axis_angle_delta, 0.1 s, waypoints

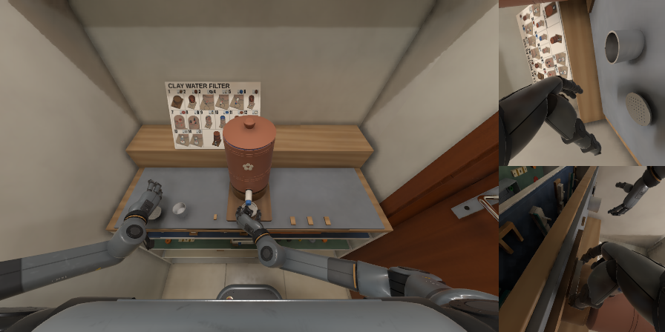R 447 -1 45, 90 -17 -40, 24 96 14, 42, tips 16 8 123, 27 89 125, 6 45 64, -14 43 56. L 456 418 130, 51 70 -50, -84 52 -12, 96, tips 17 13 122, 29 -106 123, 6 -107 124, -18 -106 121. Base. Head 0 50. Camera 127 0 725, 64 0 -77, 0 -100 0

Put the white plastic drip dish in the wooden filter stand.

right rotation: 0.09 0.22 -0.97 0.3; gripper: 2.9; thumb: 0.1 0.2 0.0; index: 0.0 -0.2 0.0; middle: 0.0 -0.1 0.1; ring: 0.0 -0.1 0.0
left position: 0.0 0.0 0.0; rotation: -0.96 0.18 -0.23 0.4; thumb: 0.0 0.0 0.0; index: 0.0 0.0 0.0; middle: 0.0 0.0 0.0; ring: 0.0 0.0 0.0
base: 0.0 0.0 0.0
head: 0.2 0.0
